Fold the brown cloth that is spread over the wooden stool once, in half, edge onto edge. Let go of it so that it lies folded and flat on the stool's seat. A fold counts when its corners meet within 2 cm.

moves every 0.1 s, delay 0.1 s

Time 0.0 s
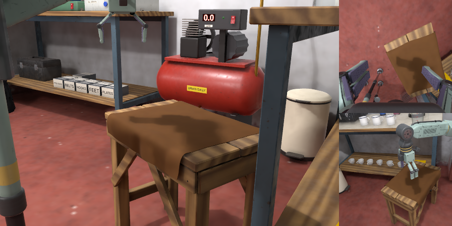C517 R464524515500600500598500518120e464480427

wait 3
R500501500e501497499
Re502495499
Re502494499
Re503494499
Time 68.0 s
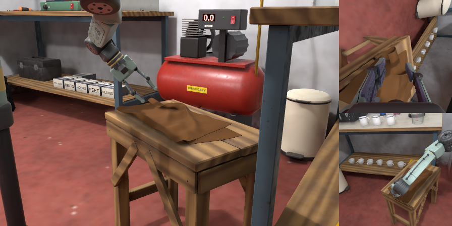C517 R480571538567574507572433517050e460489455

hold
R500500500
hold
R500500500
R501502500
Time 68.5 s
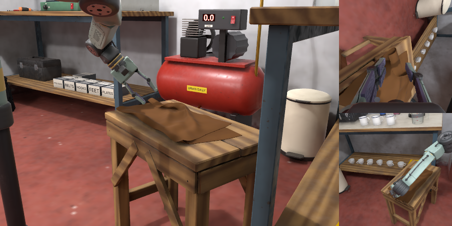C517 R481572539567574506572433517050e459489455

R503503501
R505502502
R505501503
R505500504
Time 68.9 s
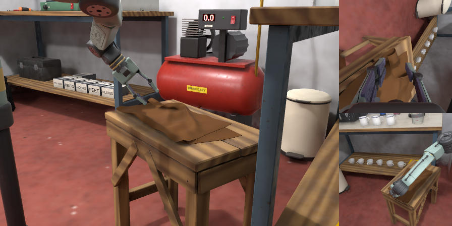C517 R482573539567574506572433517050e459490455

R504500504
R502498502501500497500
R500496501502499494500
R499494500502499492500
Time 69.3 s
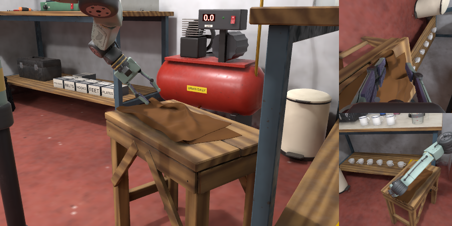C517 R483572540570571507570430516050e459490456

R500493500502500491500e498495505
R500492501502500491500
R500491502502500493500
R500494501501500496500
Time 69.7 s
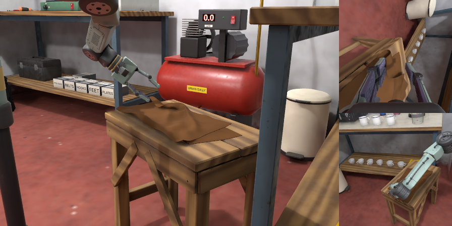C517 R483569541578562510561422514050e458488458

hold
hold
hold
R502499500501498498500
R504497501503495497500
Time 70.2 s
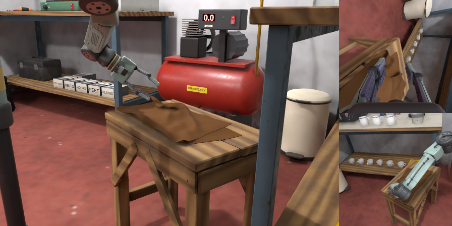C517 R484568541579560511559420514050e458488458

R506496502504492496500
R506496502504490496500
R507496502505488497500
R508495502505487499500
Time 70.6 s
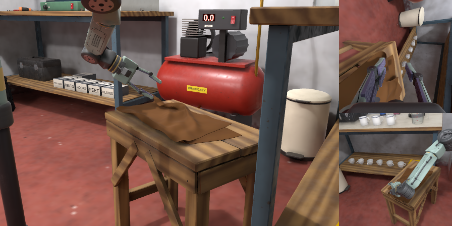C517 R486566542580555525552417517050e461486452

R509496503504487500500
R508497502503487501500
R505499501502491501500
hold
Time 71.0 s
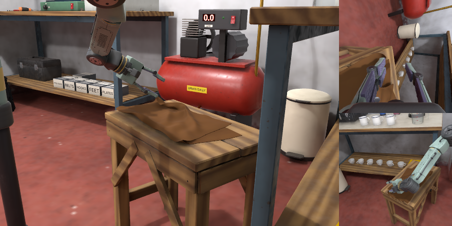C517 R489565542574554541550416521050e465483444

hold
R500500500
hold
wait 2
R501501502499509500500e494502514
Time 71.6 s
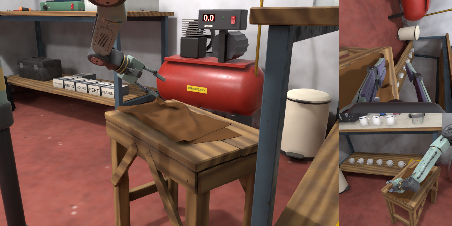C517 R489565543573554541550416522050e465483444

R503502504497517501500
R504503506495522502500
R506503505494522503500
R506504507495521504500
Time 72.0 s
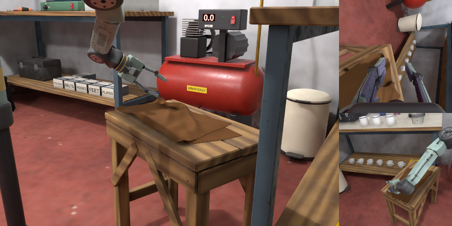C517 R491566544580557520556418513050e459487457

R507506508496519504500
R508507508497516505500
R509507508498513505500
R510506508499508504500
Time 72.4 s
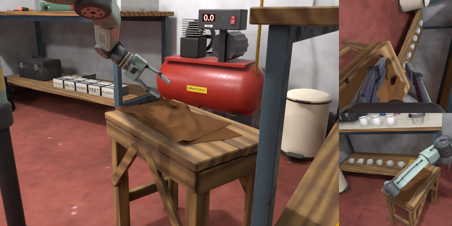C517 R494568547578563497563422502050e450492468

R508507507500504502500
R505504504
hold
hold
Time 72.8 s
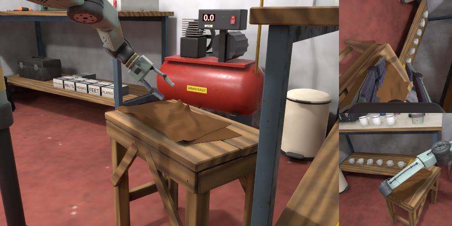C517 R497570549576565492565424499050e446494472

hold
R500495499500498503500
R501489496500496506510e516486487
R502480488499492511500
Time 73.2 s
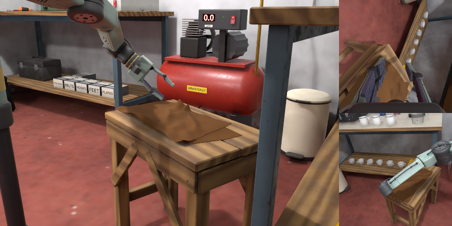C517 R497569549574567493567426500050e449492469

R502475479499487516500
R503472467498483522500
R504473458497480525510
R509476453497480524500e529478431
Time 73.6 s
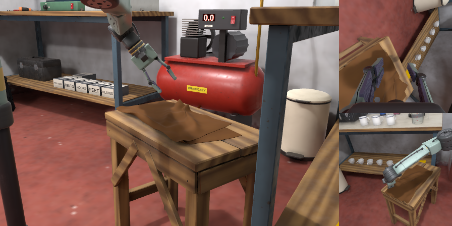C517 R497559539556583505582444516061e465482445

R514480453497482522500
R518483455497483519500
R519486459497485516500
R517490468497489511500
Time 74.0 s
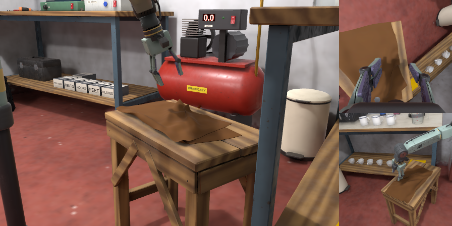C517 R503551520528595512586470540070e471477423

R512494479498493508500
R506498489499496504500
hold
hold
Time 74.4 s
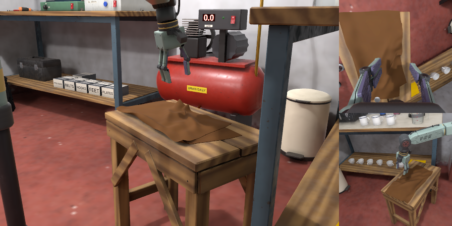C517 R507549512517598513585479549070e471477419

hold
R507501495499500500460
R515503490498499499460e500497498
R527507482497498498460e500498496
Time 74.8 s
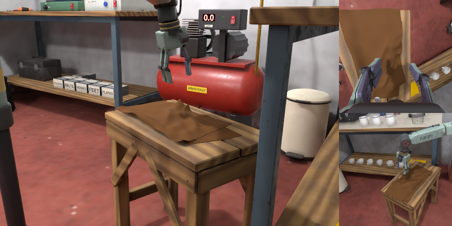C517 R510549511518598511584479549066e471477419

R537510475496498497460e500502496
R543514470496498497460e500503495
R543514471496497497460e500505499
R542516473496497497460e499508502
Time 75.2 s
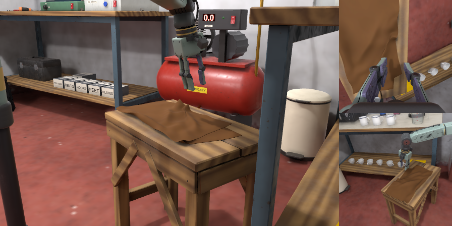C517 R526554499521598507582479554033e471478417

R539521476495497497467e498511508
R535525479496498497500e498514512
R533526481496498497500e497513515
R527527484497499497500
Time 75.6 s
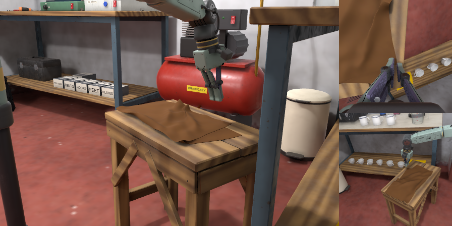C517 R541564490524597501579480558000e470483422

R520527488498499497500
R512525493
R506521496
R502517499
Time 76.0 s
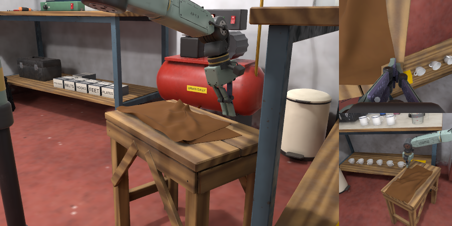C517 R547574486526597500578479559000e468489427

R502513499
R501508501
R500505501
hold
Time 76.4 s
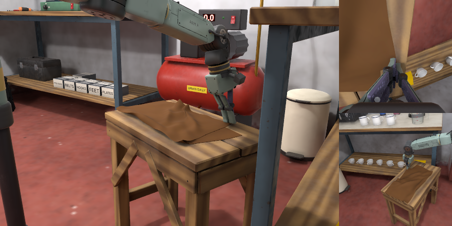C517 R548578486526597500578479559000e467492429

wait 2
R500501499
R501501498
R502501496
R504501494
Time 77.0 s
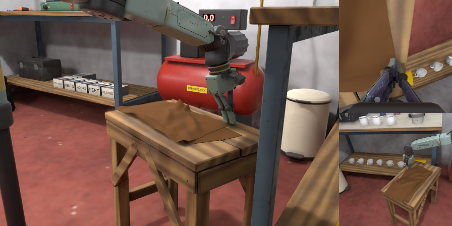C517 R548578485526597500578479559000e467492428

R506501491
R507501489
R507501487500501500500
R508501486500502500500
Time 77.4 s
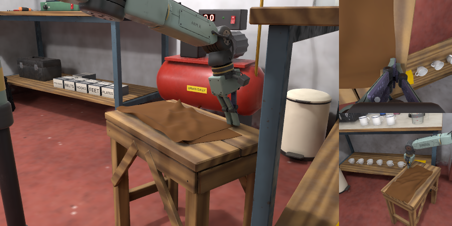C517 R551578481526597500578479558000e468492427

R508501485501504500500
R508501484501506500500
R508501484501506500500
R508501484501506500500
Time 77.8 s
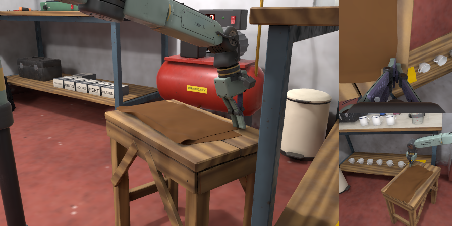C517 R554578475526597500582478552000e468493425

R508501483501505500500
R507501484501504500500
R505501486e502497494
R504501488500501500500
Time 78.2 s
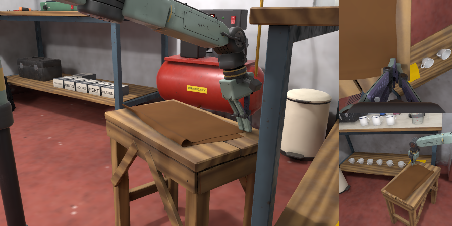C517 R557578468526597500585478547000e468492422

R503501491
R502501494
hold
hold
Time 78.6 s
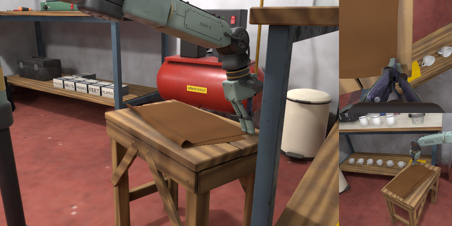C517 R557578465526597500585478547000e468492421

hold
R501501498
R501501496
R501501492
R500501490
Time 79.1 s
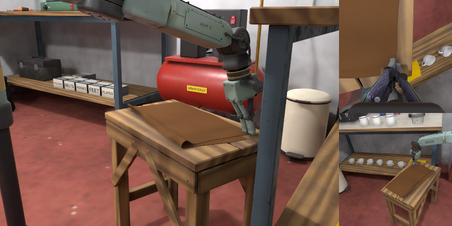C517 R558578464526597499585478547000e468492419

R500501489
R500501488
R500501491
R500501493
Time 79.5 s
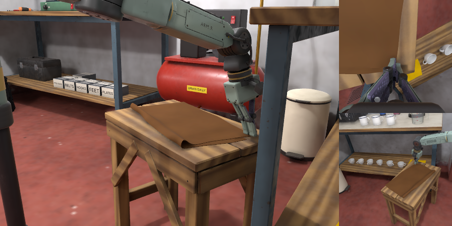C517 R558578460526597500585478547000e468492414

hold
R500501499
hold
hold
R499496500
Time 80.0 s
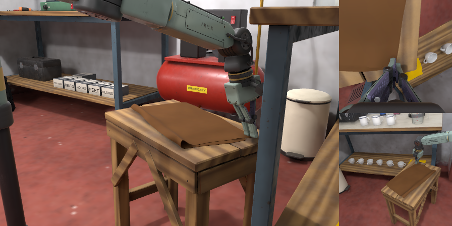C517 R558578458526597500585478547000e468492413

R497490500500500500530
R490481498
R482477497
R485483497e498496474
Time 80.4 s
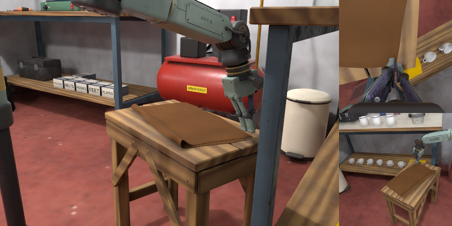C517 R554572458526597500585477547011e469488404

Re496514491
Re493525499
Re492526501
Re492525503
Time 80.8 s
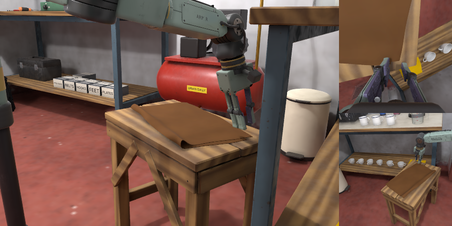C517 R552570457526597500585477547030e466495402

Re492524505
Re492524507
R500500500e491523508
Re491522510
